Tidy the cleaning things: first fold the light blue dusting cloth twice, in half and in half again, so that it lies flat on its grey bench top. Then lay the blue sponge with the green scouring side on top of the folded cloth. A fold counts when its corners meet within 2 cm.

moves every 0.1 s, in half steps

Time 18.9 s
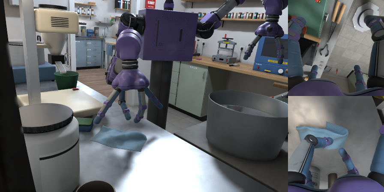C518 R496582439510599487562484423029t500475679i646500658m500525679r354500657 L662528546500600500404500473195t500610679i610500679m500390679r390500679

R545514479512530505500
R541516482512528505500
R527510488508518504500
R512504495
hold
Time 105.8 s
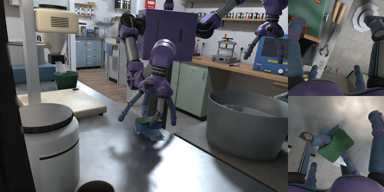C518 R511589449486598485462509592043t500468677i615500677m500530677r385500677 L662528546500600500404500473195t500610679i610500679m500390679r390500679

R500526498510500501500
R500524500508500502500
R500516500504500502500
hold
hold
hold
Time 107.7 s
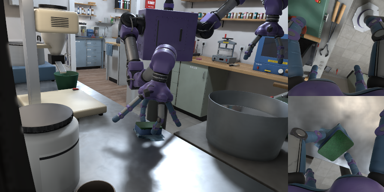C518 R511593449485598489462504592084t500448679i641500662m500552678r360500663 L662528546500600500404500473195t500610679i610500679m500390679r390500679

R502488502496500500500i503500497r497500497
R508464504486500497500i503500497r493500494
R508446504480500495500i506500494
R502438502478500495500
R490434493482502493500r497500497
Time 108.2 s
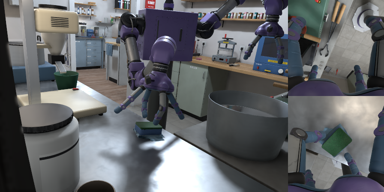C518 R512583449488597477462517591084t500448679i639500663m500552678r355500658 L662528546500600500404500473195t500610679i610500679m500390679r390500679

R475434481485508491500
R460438468487512489500
R450446459491516486500
R443456455495518486500
R439464451497518486500
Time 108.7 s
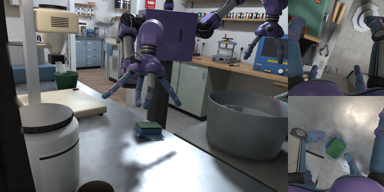C518 R502567440495595468476530592084t500448679i640500663m500552678r354500657 L662528546500600500404500473195t500610679i610500679m500390679r390500679

R452474463499512490500
R475488483500506494500
hold
hold
R500500500
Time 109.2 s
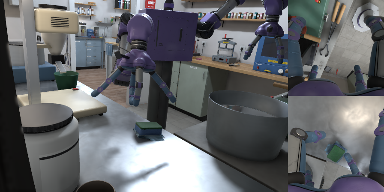C518 R495564435498595468483531593084t500448679i640500663m500552678r354500657 L662528546500600500404500473195t500610679i610500679m500390679r390500679

R504502500498508500500t500512500m500489500
R510504501498524498500
R514508503500534496500t500507500m500489500
R514508505500538496500t500503500m500495500
R514508505498538496500t500502500m500499500
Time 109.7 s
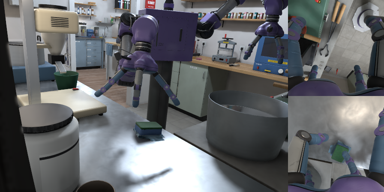C518 R498565436493595468505532595062t500459679i640500663m500541679r354500657 L662528546500600500404500473195t500610679i610500679m500390679r390500679

R514510503498538496500t500506498i504500497m500495498r504500503
R514510503498536498500t500502499i506500495m500497499r500500501
R516510503498536498500t500499500i505500496m500499500r499500499
R516510505496538498500i503500497m500501501
R514512503496538496500
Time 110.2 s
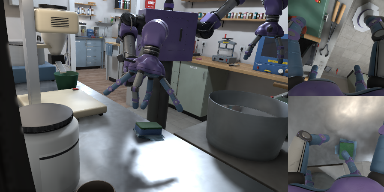C518 R501568437485594470538534586058t500461678i645500659m500538678r355500658 L662528546500600500404500473195t500610679i610500679m500390679r390500679

R514512503496536496500
R514512503496536498500
R516512505496538498500
R516512503496538498500
R514512503496536498500
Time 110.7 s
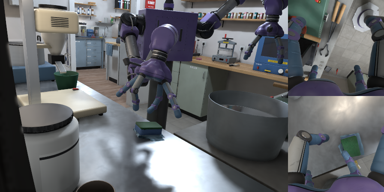C518 R505571438477593473566536566059t500461679i646500658m500539678r354500657 L662528546500600500404500473195t500610679i610500679m500390679r390500679

R514512503496536498500
R516512503494536500500
R516512503494538500500
R514510503494538500500
R514510503494536500500
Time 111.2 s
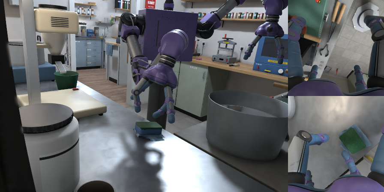C518 R509574439469592478585538537059t500461679i646500658m500539678r354500657 L662528546500600500404500473195t500610679i610500679m500390679r390500679

R514512503494536502500
R516512503494536502500
R514512503494536502500
R514514503494536502500
R516516503492536504500
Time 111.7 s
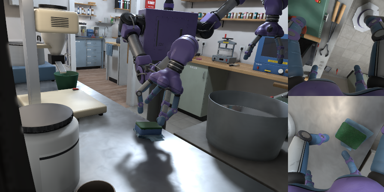C518 R512578440460591485591541504059t500461679i646500658m500539678r354500657 L662528546500600500404500473195t500610679i610500679m500390679r390500679

R516520503492536504500
R514526503496536506500
R512536501498534506500
R510542499502526506500
R504540500504514502500
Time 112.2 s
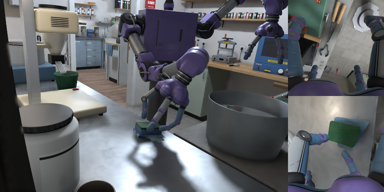C518 R516586441452588496585546474059t500461679i646500658m500539678r354500657 L662528546500600500404500473195t500610679i610500679m500390679r390500679

R500538500506506498500
R498538498
R500528498504500498500
R500514500502500498500
hold
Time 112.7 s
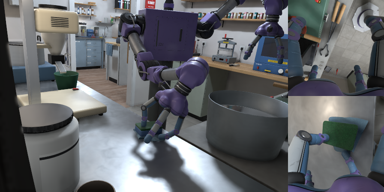C518 R516594441453588501585546473059t500461679i646500658m500539678r354500657 L662528546500600500404500473195t500610679i610500679m500390679r390500679

hold
hold
R498504500498500494500
R498508502497500490500
R498506502
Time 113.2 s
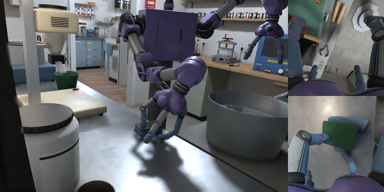C518 R515594441456590500587542473059t500460679i646500658m500539678r354500657 L662528546500600500404500473195t500610679i610500679m500390679r390500679

R500502500498500498500
R500502500t500501501
hold
R500500500
hold
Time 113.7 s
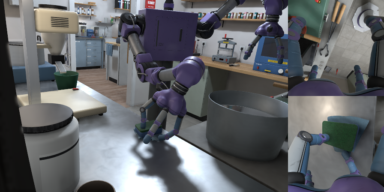C518 R515595441457590499587541473058t500461679i646500658m500539678r354500657 L662528546500600500404500473195t500610679i610500679m500390679r390500679

R500502500
R500506500500500498500
R500510502t500500499
R500508502500502498500
hold
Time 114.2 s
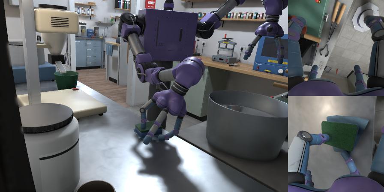C518 R516596441458591499587540472056t500461679i646500658m499537678r354500657 L662528546500600500404500473195t500610679i610500679m500390679r390500679

R498504500t500499500m501503501
Rm501503502
Rm501504502
R500504500500496498500t500493500m501511502
R502504504500488496500t500492500m501513502
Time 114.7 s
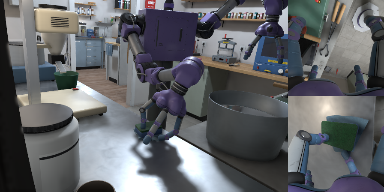C518 R516595441459591498588539473059t500459679i646500658m500538678r354500657 L662528546500600500404500473195t500610679i610500679m500390679r390500679

R504502508500480492500t500492500m501514502
R507504510500474492500m501513502
R507506510500476492500t500497501m502512502
R504506506500486496500
Rt500500501
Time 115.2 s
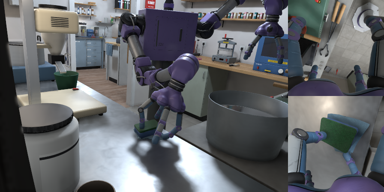C518 R517595442465593490593534489075t500451679i646500658m499546678r354500657 L662528546500600500404500473195t500610679i610500679m500390679r390500679

Rt500501500m502509502
hold
Rt500501500
R500498500500500500500t500501500m502508503
R500490500t500502500
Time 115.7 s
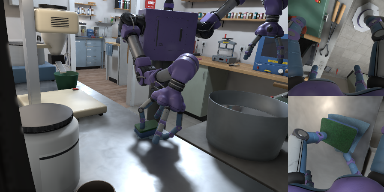C518 R517595442465593490593534489075t500453679i646500658m500548679r354500657 L662528546500600500404500473195t500610679i610500679m500390679r390500679

R500480500
R500468500500498500500m501503501
R496458494500494498500m499495499
R489456481498486496500m499493498
R480458469496478494500
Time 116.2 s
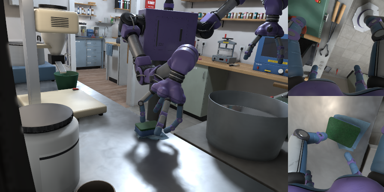C518 R516586441467594488594532494076t500454679i646500658m501550680r354500657 L662528546500600500404500473195t500610679i610500679m500390679r390500679

R476466461494474492500m499496499
R476476463492474494500
R485490477494484496500
R496498492498494498500
hold
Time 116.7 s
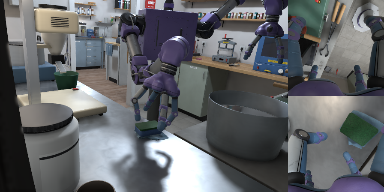C518 R512581433474594479596528509072t500454679i646500658m500546679r354500657 L662528546500600500404500473195t500610679i610500679m500390679r390500679

hold
R470480498498496498500t500493500m500507500
R439460491496492494500t500491500m500509500
R423450488496490494500
R425450488496490494500
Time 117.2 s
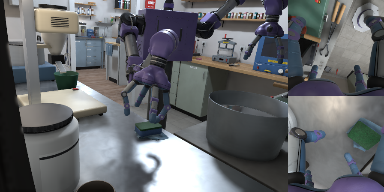C518 R502574432478594475596526513088t500446679i646500658m500553679r354500657 L662528546500600500404500473195t500610679i610500679m500390679r390500679

R427450488496490494500
R425452488494490494500
R425452488494490494500
R431456490496490494500
R458472494498494496500
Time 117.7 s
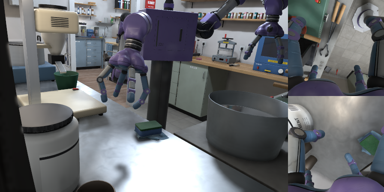C518 R483561429486594469595522521090t500445679i646500658m500555679r354500657 L662528546500600500404500473195t500610679i610500679m500390679r390500679

R486490499
hold
hold
hold
hold
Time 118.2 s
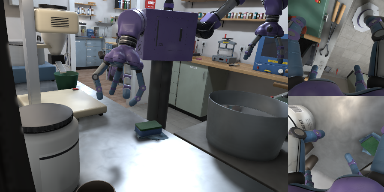C518 R481560428487594468595521522090t500445679i646500658m500555679r354500657 L662528546500600500404500473195t500610679i610500679m500390679r390500679

R500500500
hold
hold
hold
hold
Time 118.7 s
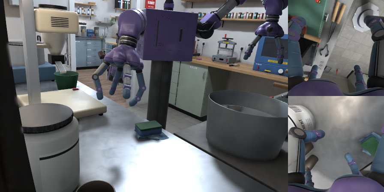C518 R481560428487594468595521522090t500445679i646500658m500555679r354500657 L662528546500600500404500473195t500610679i610500679m500390679r390500679

hold
hold
hold
hold
hold
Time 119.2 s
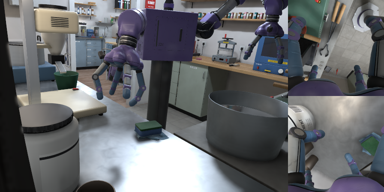C518 R481560428487594468595521522090t500445679i646500658m500555679r354500657 L662528546500600500404500473195t500610679i610500679m500390679r390500679

done
